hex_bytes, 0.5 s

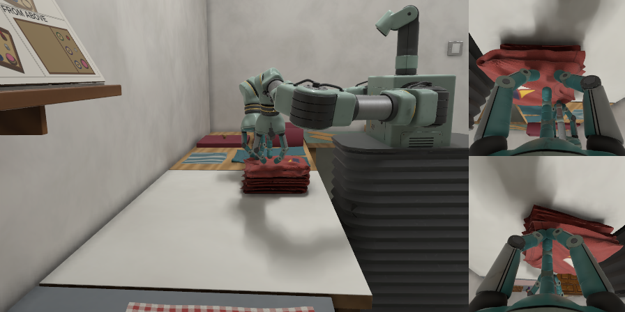R 71 277 1389, 5 97 -25, 94 -13 -32, 0, tips 0 -8 148, 7 2 147, -8 5 149. L 107 252 1228, 2 96 26, -89 14 -44, 28, tips 0 22 146, 19 -11 146, -19 -11 146. Base. Camera 368, 0 20 98, 100 2 0

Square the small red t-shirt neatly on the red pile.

8127FE7D1800800800BB58006478889D690D8D261791A8D7800800800800800800CD8800800800800800800800800800800800800
